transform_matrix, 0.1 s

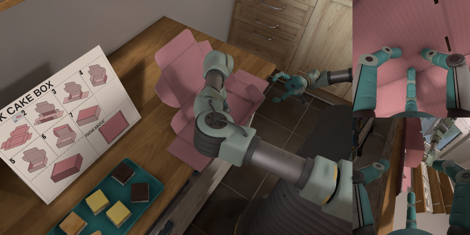R 386 -269 856, 34 91 23, -7 -21 97, 84, tips 0 -51 147, 43 25 147, -43 25 146. L 540 26 877, 0 0 -100, -2 100 0, 40, tips 0 28 146, 25 -14 146, -24 -14 146. Base. Camera 246 633 1686, 37 -50 -78, -80 -61 1
right matrix: -0.936 -0.072 0.343 0.386 0.351 -0.214 0.912 -0.269 0.008 0.974 0.226 0.856; gripper: 0.084; thumb: 0.000 -0.051 0.147; index: 0.043 0.025 0.147; middle: -0.043 0.025 0.146
left matrix: -1.000 -0.025 0.002 0.540 -0.025 1.000 -0.003 0.026 -0.002 -0.003 -1.000 0.877; gripper: 0.040; thumb: 0.000 0.028 0.146; index: 0.025 -0.014 0.146; middle: -0.024 -0.014 0.146
base: 0.000 0.000 0.000

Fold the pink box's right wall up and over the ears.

right matrix: -0.918 -0.018 0.395 0.391 0.382 -0.297 0.875 -0.260 0.102 0.955 0.279 0.831; thumb: 0.000 -0.050 0.147
left matrix: -1.000 -0.022 -0.002 0.540 -0.022 1.000 -0.005 0.025 0.002 -0.005 -1.000 0.868; gripper: 0.049; thumb: 0.000 0.028 0.147; index: 0.029 -0.017 0.148; middle: -0.030 -0.018 0.148
